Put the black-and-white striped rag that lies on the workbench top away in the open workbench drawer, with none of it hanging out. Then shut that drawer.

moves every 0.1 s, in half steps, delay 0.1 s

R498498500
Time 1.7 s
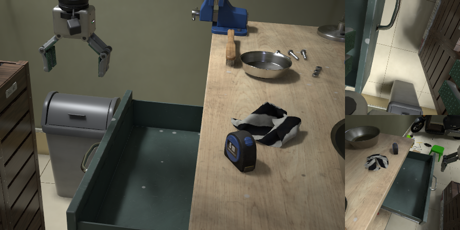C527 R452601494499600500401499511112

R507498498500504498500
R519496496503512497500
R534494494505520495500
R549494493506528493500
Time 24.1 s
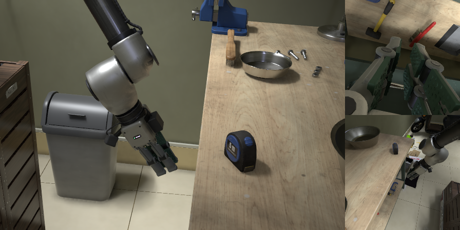C527 R503649476551586506505490599018

R479488501500498500540
R492494500502500500540
R496498499501500502540
R498498500500500502540
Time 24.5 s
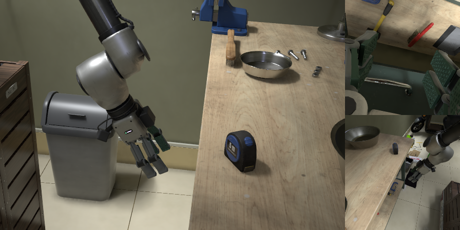C527 R499647476551586507505489599084

R498498501500500500500
hold
hold
hold
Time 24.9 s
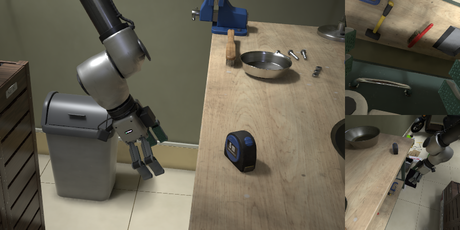C527 R499647477551586507505489599112

hold
hold
hold
hold
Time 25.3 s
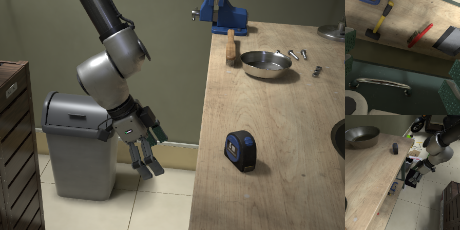C527 R499647477551586507505489599112

hold
R499496498
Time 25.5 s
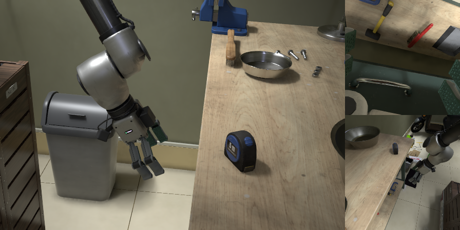C527 R499647477551586507505489599112

done
